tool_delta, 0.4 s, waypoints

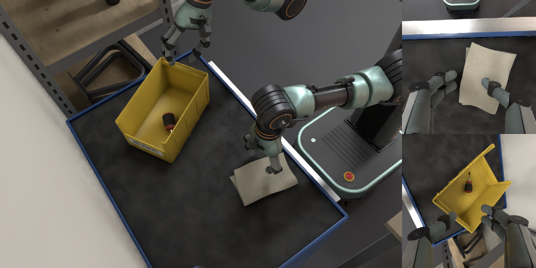R -104 686 608, -35 89 -29, -83 -44 -34, 43, tips 0 -31 145, 12 30 147, -12 30 147. L 88 837 387, -2 100 -1, 49 0 -87, 45, tips 0 31 145, 12 -30 146, -12 -30 147. Camera 878, -7 87 49, 100 8 0

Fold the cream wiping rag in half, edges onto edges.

R500500500500500500499i500500500m500500500 L495513459500502495501t500500500i500500500m500500500
